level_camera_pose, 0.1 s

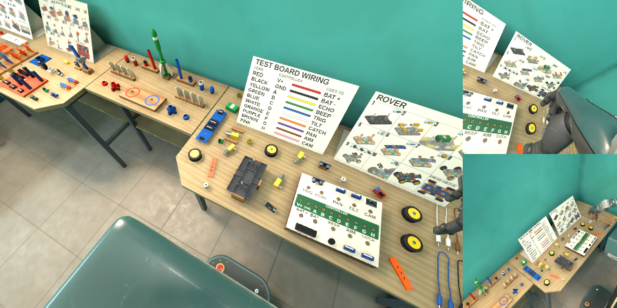R 458 435 118, -1 100 0, 67 1 74, 53, tips 15 0 124, 15 93 126, 6 44 75, -10 40 66, -21 39 60. Base. Head 28 58. Camera 1524, 0 85 52, 100 0 0
R615609280499600500567501574053t500500500i500500500m500500500r500500500l500500500 B500500500 E500500

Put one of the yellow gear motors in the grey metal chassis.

R614609279499600500567501574053 B509511517
